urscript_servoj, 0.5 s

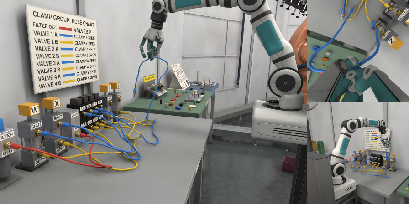R joints 3 19 75 -7 69 19, 691 -57 363, 28 -13 -95, 90 -32 30, 16, tips 0 -10 149, -20 6 93, 17 23 147, -6 8 148, 12 4 124. Torso joints 670. Base. Camera 160 1069 393, 40 -89 -22, -91 -41 1
servoj([0.0447, 0.3374, 1.3154, -0.1277, 1.2030, 0.3288])
rq_move(229)
set_thumb([0.000, -0.010, 0.149])
set_index([-0.020, 0.006, 0.093])
set_middle([0.017, 0.023, 0.147])
set_ring([-0.006, 0.008, 0.148])
set_little([0.012, 0.004, 0.124])
set_torso([0.670])
set_base([0.000, 0.000, 0.0000])

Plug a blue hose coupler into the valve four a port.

servoj([0.0141, 0.3657, 1.2050, -0.1269, 1.2947, 0.5257])
rq_move(253)
set_thumb([0.000, -0.005, 0.146])
set_ring([-0.004, 0.004, 0.146])
set_little([0.013, 0.005, 0.122])
